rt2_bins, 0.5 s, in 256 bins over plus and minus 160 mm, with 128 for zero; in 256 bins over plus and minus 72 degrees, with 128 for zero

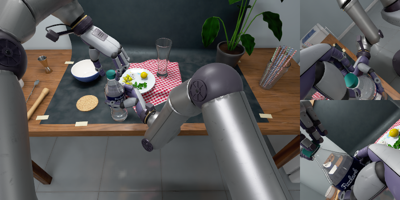R 535 195 139, 4 100 0, 100 -4 0, 52, tips 17 19 137, 26 88 137, 6 87 137, -15 90 134. L 533 180 247, 0 0 -100, 19 98 0, 40, tips 17 -24 137, 25 -80 138, 5 -80 138, -14 -81 134. Camera 74 13 635, 67 5 -74, 7 -100 -1

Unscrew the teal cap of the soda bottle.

0 128 128 128 128 128 128 165 128 128 128 128 128 128 128 128 128 128 128 128 128 128 128 128 128 128 225 128 123 128 127 134 128 128 134 128 129 134 128
